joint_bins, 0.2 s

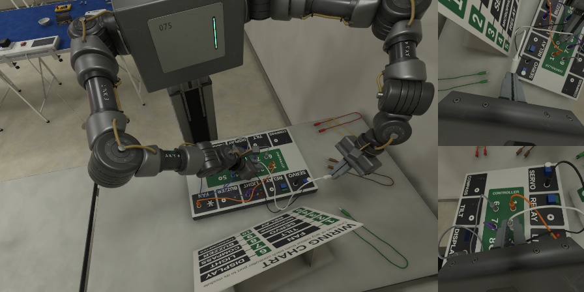R joints 80 6 -124 99 -12 -9 -101, 414 114 80, -3 68 -73, 100 5 0, 11. L joints 97 43 -116 84 -51 25 -133, 581 285 179, 1 -42 -91, -100 -1 0, 2. Torso joints 792. Base. Camera 774 -129 831, -55 15 -82, 36 93 -6

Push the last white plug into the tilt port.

125 128 127 126 129 128 126 0 128 128 128 128 128 128 128 0 128 128 128 128
